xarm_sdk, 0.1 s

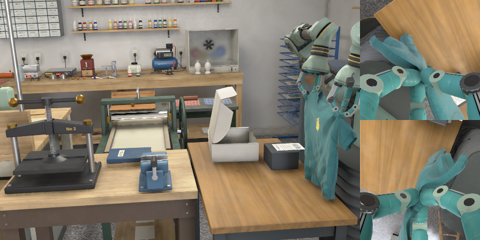R 297 -94 306, 21 10 -97, -95 26 -17, 1, tips 0 -9 143, 6 4 142, -7 4 143. L 297 146 306, 20 -10 -97, 98 -2 21, 0, tips 0 9 144, 6 -4 143, -4 -6 142. Base. Camera 848 1256 622, -6 -96 -27, -100 7 -3
right.set_servo_cartesian([297.4, -93.8, 305.5, -169.8, 8.6, -104.0])
right.set_gripper_position(5)
right.move_thumb(0.0, -9.1, 143.0)
right.move_index(6.5, 4.1, 142.2)
right.move_middle(-7.4, 4.1, 142.9)
left.set_servo_cartesian([296.9, 145.8, 305.6, 168.0, 5.3, 87.6])
left.set_gripper_position(0)
left.move_thumb(0.0, 9.3, 143.6)
left.move_index(6.1, -4.5, 142.9)
left.move_middle(-4.3, -5.9, 142.4)
base.move(0.0, 0.0, 0.0)

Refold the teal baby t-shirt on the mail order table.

right.set_servo_cartesian([296.4, -93.8, 295.5, -170.0, 8.6, -104.0])
right.set_gripper_position(74)
right.move_thumb(0.0, 8.6, 132.0)
right.move_index(-15.1, -8.8, 124.9)
right.move_middle(14.6, -8.7, 125.5)
left.set_servo_cartesian([295.9, 145.9, 295.4, 168.1, 5.3, 87.6])
left.set_gripper_position(90)
left.move_thumb(0.0, -9.3, 132.2)
left.move_index(-15.4, 9.0, 125.3)
left.move_middle(16.2, 9.3, 125.0)
base.move(-0.1, -0.1, 0.0)
